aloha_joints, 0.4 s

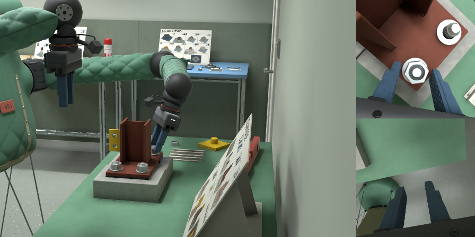R joints 125 71 -99 103 -73 111 26, 658 -520 335, 0 0 -100, 14 -99 0, 28. L joints 96 24 -91 94 -64 84 -73, 729 -78 99, -30 -22 -93, -61 80 1, 43. Torso joints 552. Camera 1267 -1611 602, -28 93 -24, 96 29 2
[1.673, 0.420, -1.597, 1.646, -1.120, 1.468, -1.282, 0.39, 2.187, 1.243, -1.721, 1.794, -1.279, 1.941, 0.447, 0.25, 0.552]

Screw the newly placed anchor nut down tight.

[1.684, 0.466, -1.612, 1.715, -1.162, 1.337, -0.961, 0.39, 2.187, 1.244, -1.722, 1.793, -1.280, 1.941, 0.446, 0.25, 0.552]
